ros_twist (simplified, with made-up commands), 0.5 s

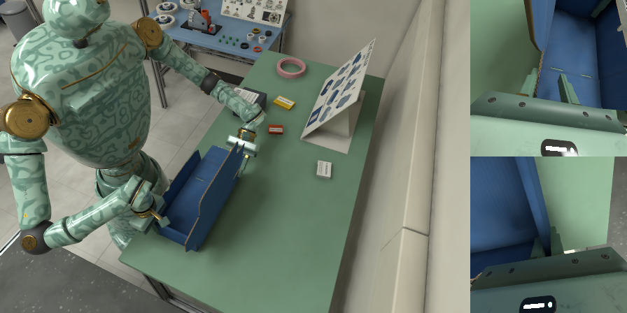R 422 -212 815, 9 1 -100, 8 -100 0, 9. L 527 90 836, 5 -77 -64, -100 -9 2, 40. Base. Camera 859 -461 1726, -32 54 -78, 87 50 -1

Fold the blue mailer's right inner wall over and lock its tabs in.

right_twist: {linear: {x: 0.000, y: 0.003, z: -0.013}, angular: {x: 0.00, y: 0.00, z: 0.00}}
right_gripper: {position: 0.007}
left_twist: {linear: {x: 0.000, y: 0.000, z: 0.000}, angular: {x: 0.00, y: 0.00, z: 0.00}}
left_gripper: {position: 0.040}
cmd_vel: {linear: {x: 0.000, y: 0.000}, angular: {z: 0.000}}
